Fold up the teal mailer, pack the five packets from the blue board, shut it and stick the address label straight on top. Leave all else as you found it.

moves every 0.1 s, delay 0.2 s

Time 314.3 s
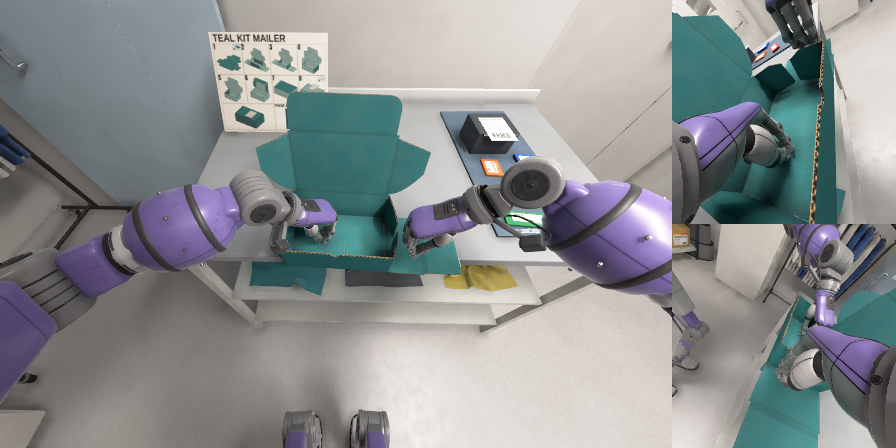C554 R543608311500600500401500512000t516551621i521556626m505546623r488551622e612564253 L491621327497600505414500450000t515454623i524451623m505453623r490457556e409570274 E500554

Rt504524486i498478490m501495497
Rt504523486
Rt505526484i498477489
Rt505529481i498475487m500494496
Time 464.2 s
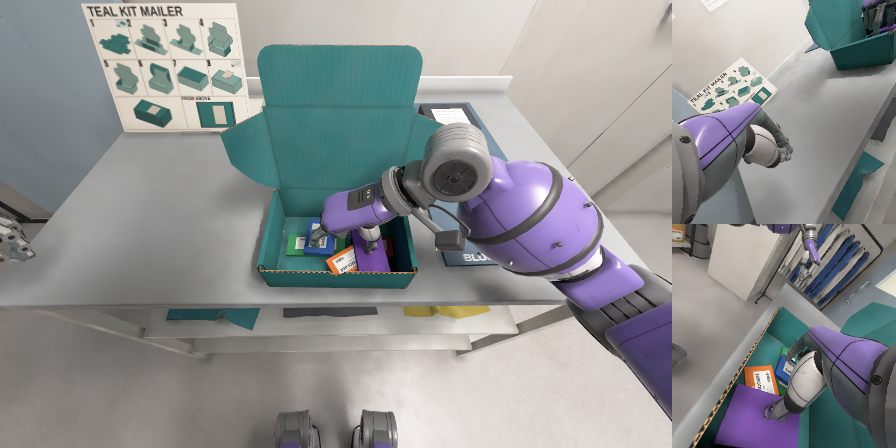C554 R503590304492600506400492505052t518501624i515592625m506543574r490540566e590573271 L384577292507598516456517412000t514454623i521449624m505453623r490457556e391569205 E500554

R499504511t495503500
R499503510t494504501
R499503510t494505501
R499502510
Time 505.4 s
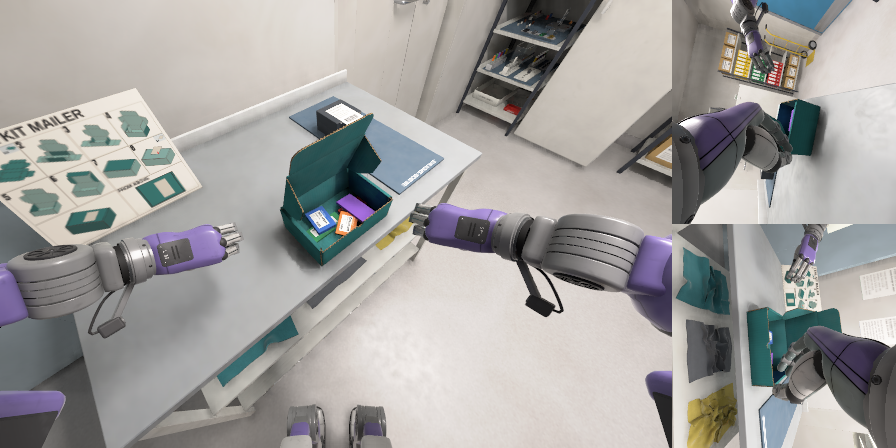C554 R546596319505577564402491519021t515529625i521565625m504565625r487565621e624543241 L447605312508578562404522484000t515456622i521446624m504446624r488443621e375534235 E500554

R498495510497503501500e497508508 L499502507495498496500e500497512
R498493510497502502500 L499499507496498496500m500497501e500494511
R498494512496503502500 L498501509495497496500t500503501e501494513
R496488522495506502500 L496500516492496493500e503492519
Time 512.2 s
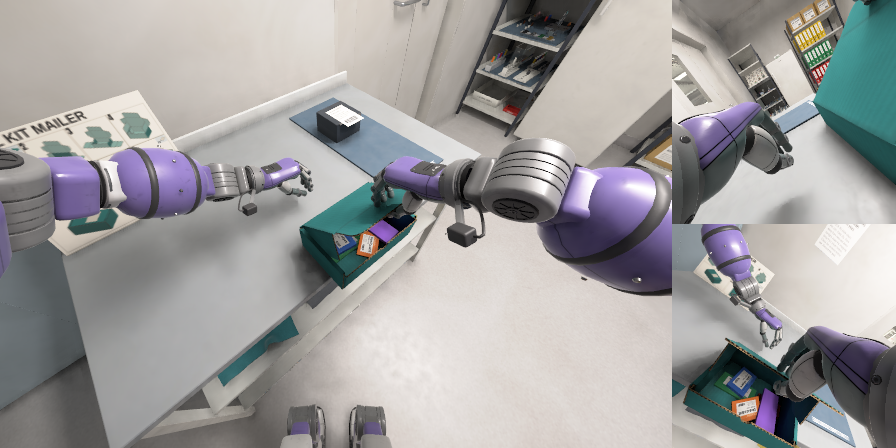C554 R525585321484597518435476572015t515534624i521563625m504565625r487561622e613557260 L480619364542588523434547441003t515462624i521444625m504444625r488443621e410546291 E500554

Rt500499500
hold
hold
R501502500506500505500
R501504499512500511500
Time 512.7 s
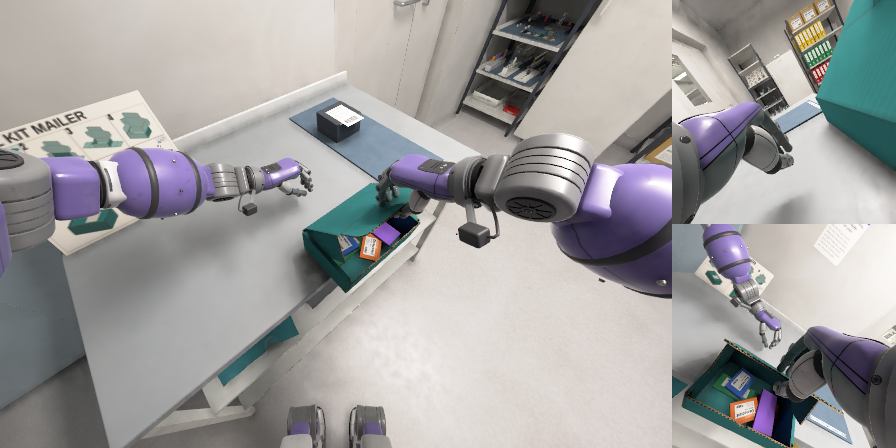C554 R526584320484597518435476572016t515533624i521563625m504565625r487561622e614556259 L480619364542588523434547441003t515462624i521444625m504444625r488443621e410546291 E500554

R502504497514500513500t500496500i500502500r500504500
R502504498514500513500
R501505499514500512500 L500500500
R501505499514500512500m500500501
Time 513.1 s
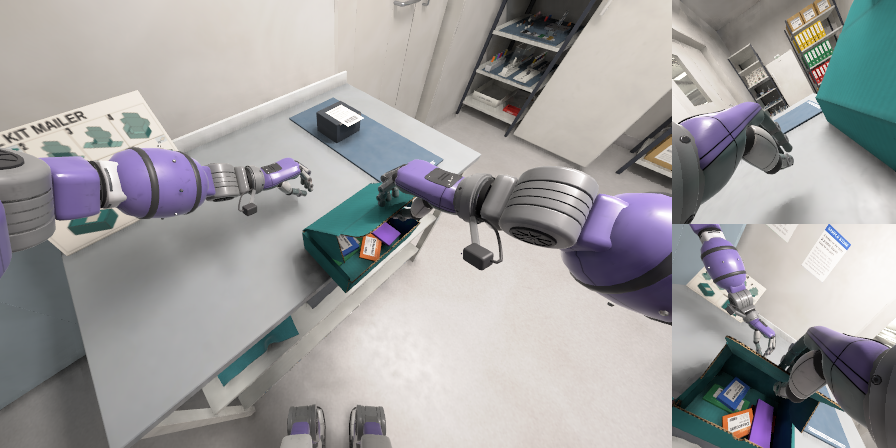C554 R526585320468588535442452566019t515530624i521564625m504565625r487564622e618557247 L480619364542588523434547441003t515462624i521444625m504444625r488443621e410546291 E500554

R501506498514500513500t500499501
R501506498513500512500
R501504499508500507500
hold
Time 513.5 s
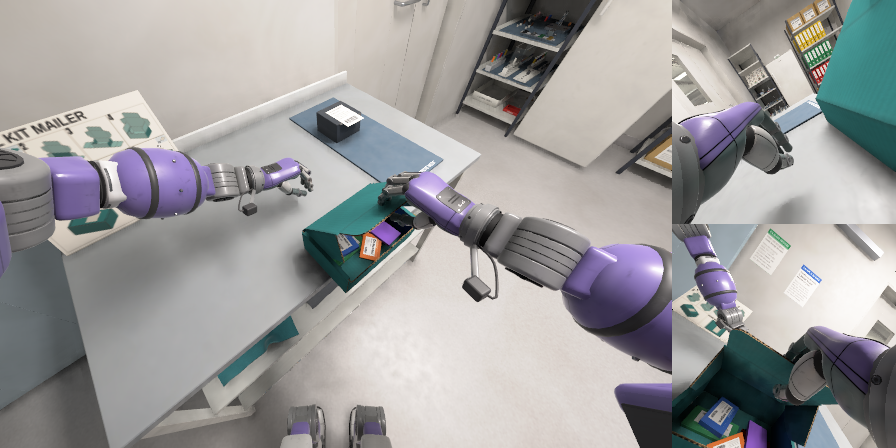C554 R525586320455574550451433555021t515529624i521565625m504565626r487565622e616566234 L480619364542588523434547441003t515462624i521444625m504444625r488443621e410546291 E500554

R500501501
R500501500
Rt500504500i500498500m500496500r500497500
R499499501t500506500i500495500m500494500r500495500
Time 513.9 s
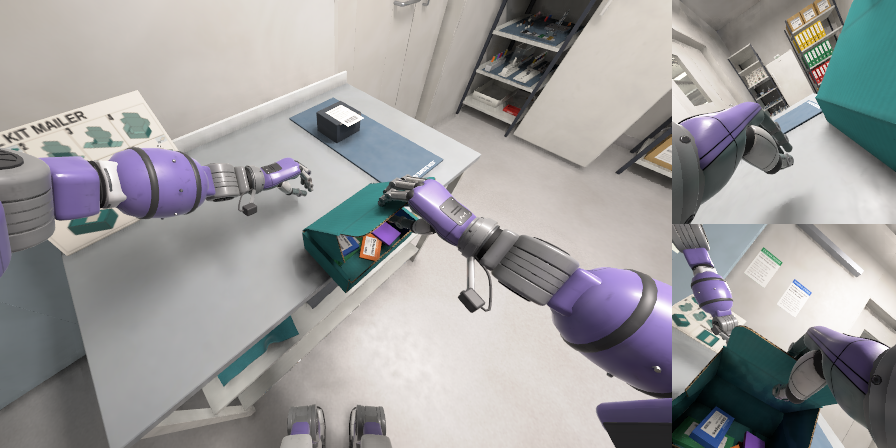C554 R526586320452570553453429552022t515528625i521565625m504565626r487565622e615568232 L480619364542588523434547441003t515462624i521444625m504444625r488443621e410546291 E500554

R498498502t500506499m500497499r500495500
R497498503t500506499i500495500m500501499r500494500
R497497503t500505500i500495500r500494500
R498498503i500495500r500494500
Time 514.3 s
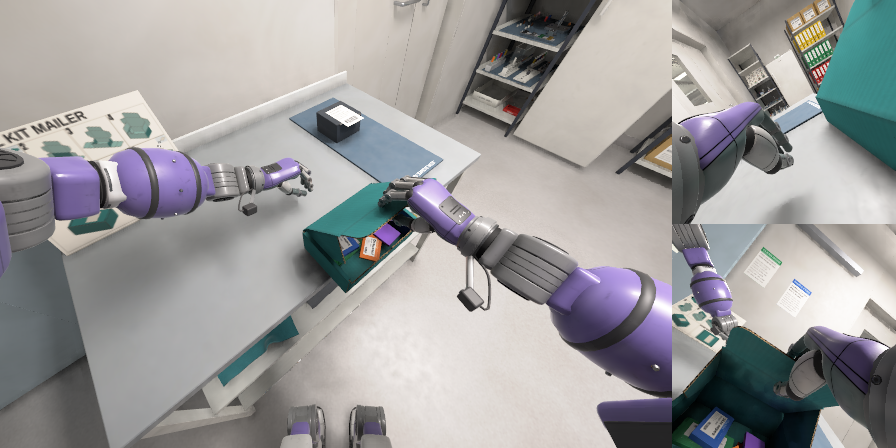C554 R525586321452570553453429552011t515535624i521560625m504561625r487560622e615568234 L480619364542588523434547441003t515462624i521444625m504444625r488443621e410546291 E500554

R499498502t500503500i500495500r500494500
Rt500505500i500494500r500499500
Rt500504500i500496500r501499499
Rt501510496i499495497m500497499
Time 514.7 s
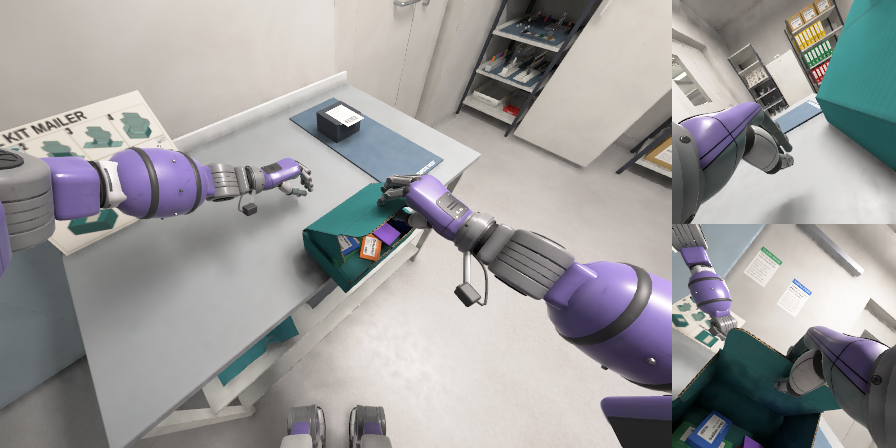C554 R524585322452570553453429552006t515538625i521555626m504563625r487554622e615568235 L480619364542588523434547441003t515462624i521444625m504444625r488443621e410546291 E500554

Rt503520491i499489494m500494498r501496498
Rt504527486i499485492m500493497
Rt503525488
Ri498483493m500497499r500495498
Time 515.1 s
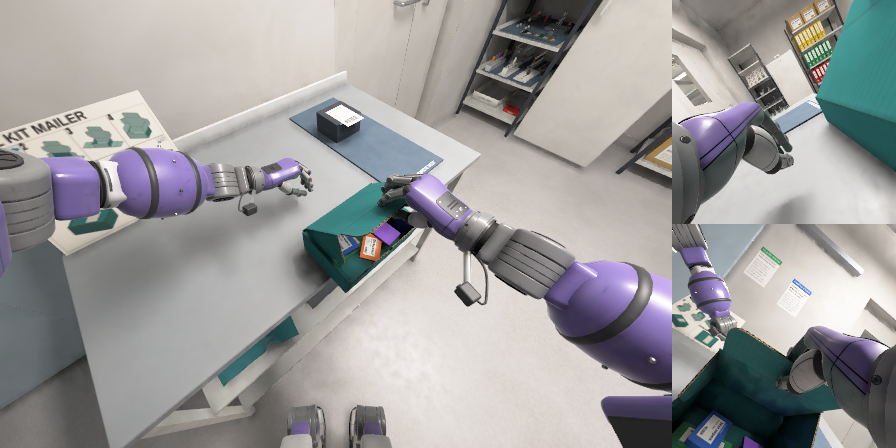C554 R524585322452570553453429552000t515542624i521554625m504559624r488555622e615568235 L480619364542588523434547441003t515462624i521444625m504444625r488443621e410546291 E500554

hold
R499501500
R498503502i495483492
R497505503
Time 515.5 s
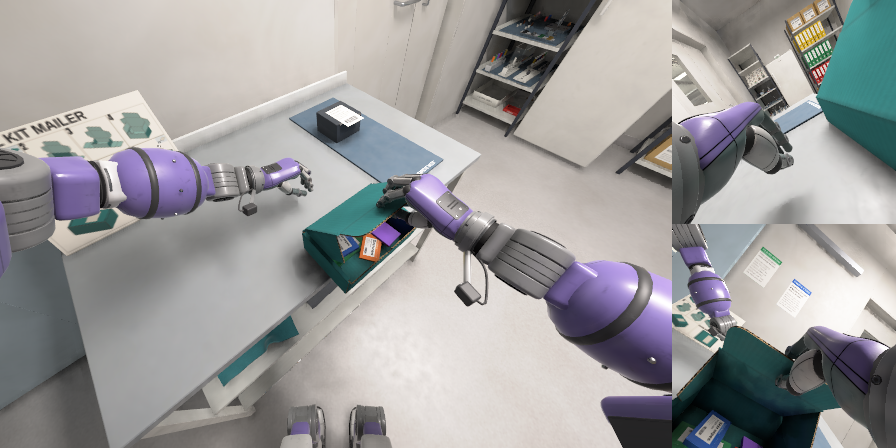C554 R524585322452570553453429552000t516542624i525554626m504556623r487555622e615568235 L480619364542588523434547441003t515462624i521444625m504444625r488443621e410546291 E500554

R495506504
R494506506
R494505507
R494505507501500501500
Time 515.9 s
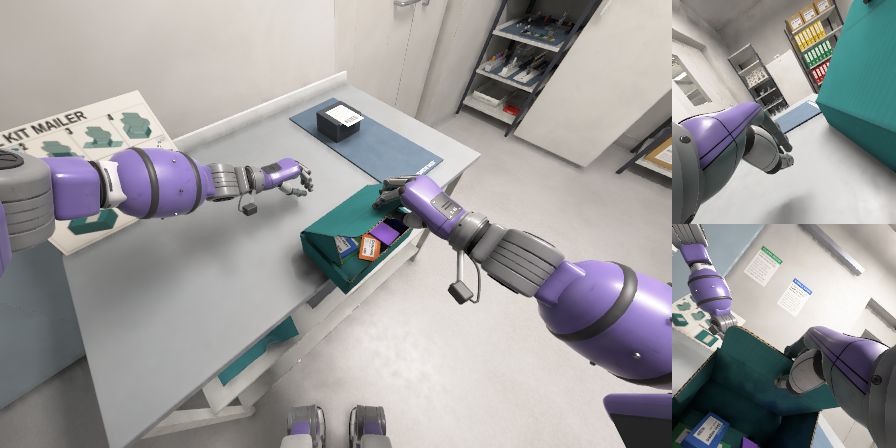C554 R522587324452570553453428552000t517541624i527553625m504556622r487555622e613570237 L480619364542588523434547441003t515462624i521444625m504444625r488443621e410546291 E500554

R494505508502501502500i493483491r501494498
R494506507502501502500
R496504505
Ri499483492m501498499r501493497
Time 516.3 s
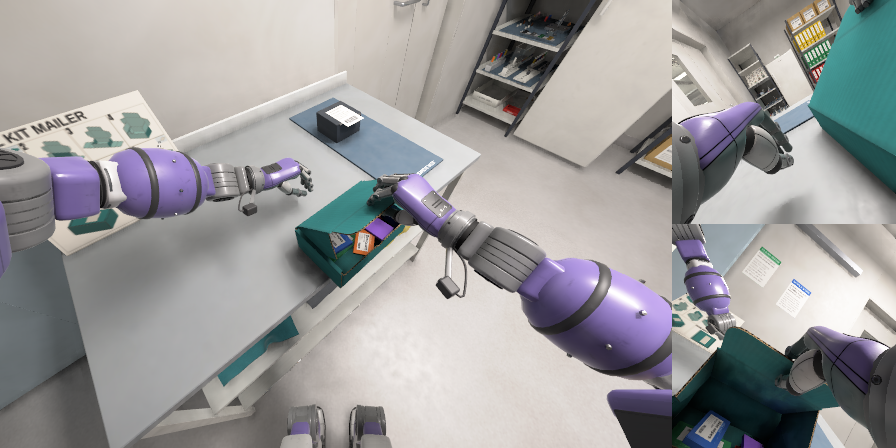C554 R520588327451567555455426551000t515542623i521554625m504556623r487555622e609575238 L480619364542588523434547441003t515462624i521444625m504444625r488443621e410546291 E500554

hold
hold
R498503504502500501500
R495506507503500503500
R493509508504500503500
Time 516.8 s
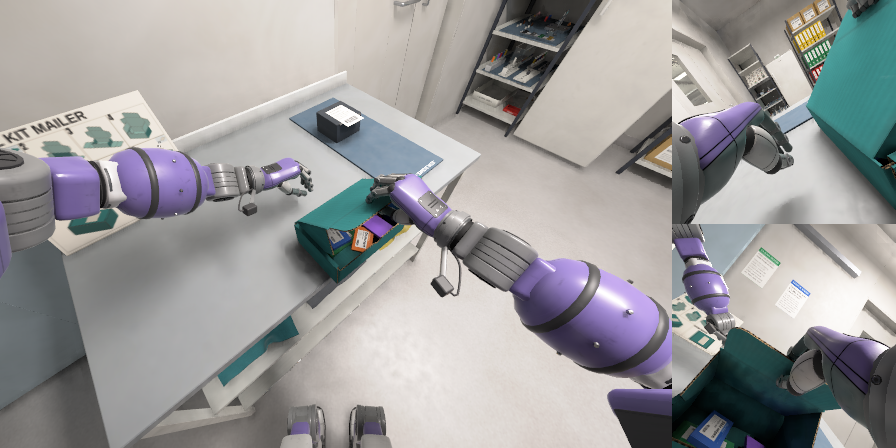C554 R519589327451567555456426550000t514542623i521554625m505556622r487554622e608576238 L480619364542588523434547441003t515462624i521444625m504444625r488443621e410546291 E500554

R493509508504500503500
R493507508503500503500
R492506509502500503500
R492505509502500502500
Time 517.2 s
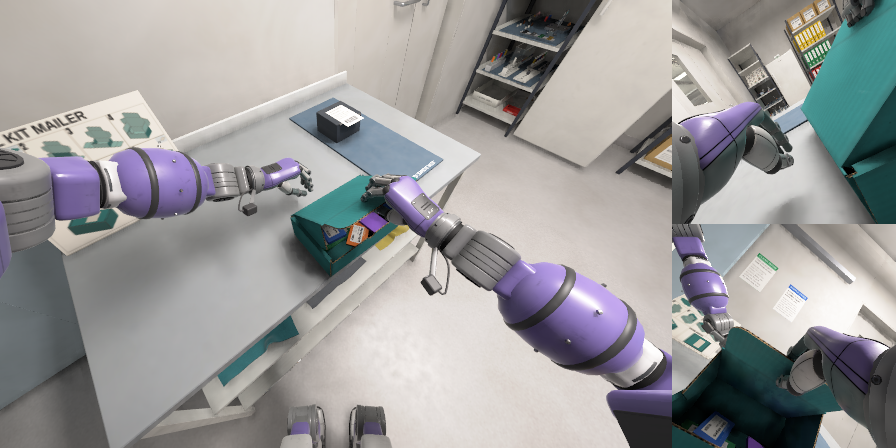C554 R517591330448561559459421546000t515542623i521554625m505556622r487554621e603582238 L480619364542588523434547441003t515462624i521444625m504444625r488443621e410546291 E500554

R492505509
R493503508501500501500
R494502507
R495502505
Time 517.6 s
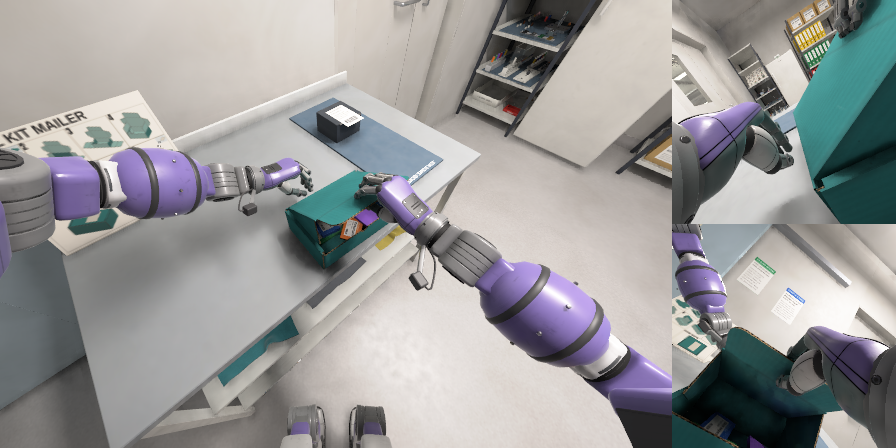C554 R513593334446558561461419544000t515542623i521554625m505555622r487554621e599585241 L480619364542588523434547441003t515462624i521444625m504444625r488443621e410546291 E500554

R496502504
R498501503
hold
hold
